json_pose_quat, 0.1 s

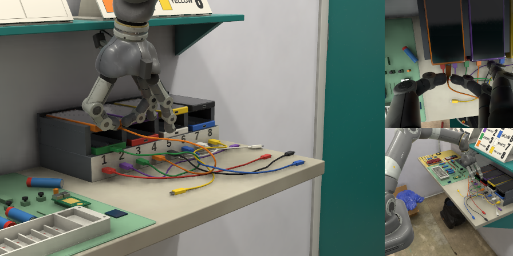R 701 373 107, 28 -5 -96, -8 -100 3, 6, tips 0 -16 159, 30 95 176, 0 13 160, -30 96 176. Camera -205 1060 352, 70 -68 -22, -70 -72 -1
{"arm": {"position": [0.701, 0.373, 0.107], "rotation": [0.019, 0.989, -0.040, 0.140], "gripper": 0.006, "thumb": [0.000, -0.016, 0.159], "index": [0.030, 0.095, 0.176], "middle": [0.000, 0.013, 0.160], "ring": [-0.030, 0.096, 0.176]}}

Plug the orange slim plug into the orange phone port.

{"arm": {"position": [0.692, 0.373, 0.107], "rotation": [0.017, 0.991, -0.026, 0.130], "gripper": 0.015, "thumb": [0.000, -0.020, 0.159], "index": [0.030, 0.103, 0.172], "middle": [0.000, 0.017, 0.160], "ring": [-0.030, 0.104, 0.172]}}
